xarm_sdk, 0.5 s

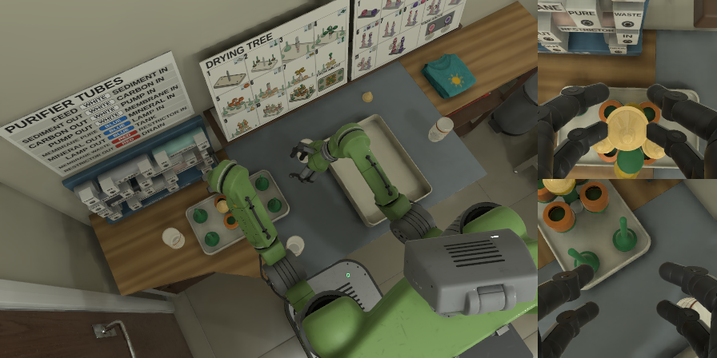R 518 8 209, 28 46 -85, 85 -52 0, 52, tips 18 -34 146, 18 34 146, -18 34 146, -18 -34 146. L 582 243 276, 42 1 -91, 2 -100 -1, 30, tips 18 23 147, 18 -23 146, -18 -23 146, -18 23 146. Base. Camera 159 299 1397, 29 -15 -95, -47 -88 -1
right.set_servo_cartesian([517.8, 8.5, 209.4, -179.9, -32.3, 58.5])
right.set_gripper_position(350)
right.move_thumb(18.4, -34.1, 146.4)
right.move_index(18.4, 33.8, 146.3)
right.move_middle(-18.4, 33.6, 146.3)
right.move_ring(-18.4, -33.8, 146.4)
left.set_servo_cartesian([582.1, 242.7, 275.6, -179.6, -24.9, 1.0])
left.set_gripper_position(200)
left.move_thumb(18.4, 23.0, 146.8)
left.move_index(18.4, -22.7, 146.2)
left.move_middle(-18.4, -22.8, 146.2)
left.move_ring(-18.4, 23.3, 146.1)
base.move(0.0, 0.0, 0.0)

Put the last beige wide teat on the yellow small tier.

right.set_servo_cartesian([547.7, -128.2, 163.7, -180.1, -36.3, 41.6])
right.set_gripper_position(353)
right.move_thumb(18.4, -34.4, 146.4)
right.move_index(18.4, 34.3, 146.3)
right.move_middle(-18.4, 33.2, 146.0)
right.move_ring(-18.4, -34.0, 146.4)
left.set_servo_cartesian([584.6, 233.7, 222.0, -179.8, -25.2, -0.1])
left.set_gripper_position(202)
left.move_thumb(18.4, 22.4, 146.1)
left.move_index(18.4, -23.0, 146.2)
left.move_middle(-18.4, -12.3, 142.7)
left.move_ring(-18.4, 11.8, 143.6)
base.move(0.0, -0.2, 0.0)
